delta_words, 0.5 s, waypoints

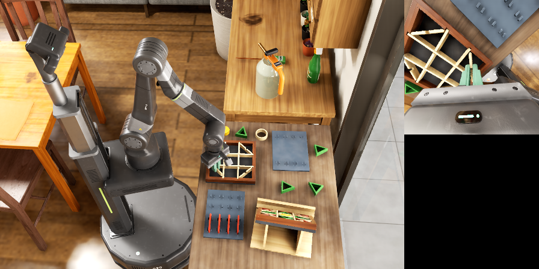R -28 1464 943, 0 100 0, -76 0 -64, 5. Base. Camera 2343, -5 79 61, 100 6 0

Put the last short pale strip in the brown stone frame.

R down 19 close 5 B500500500
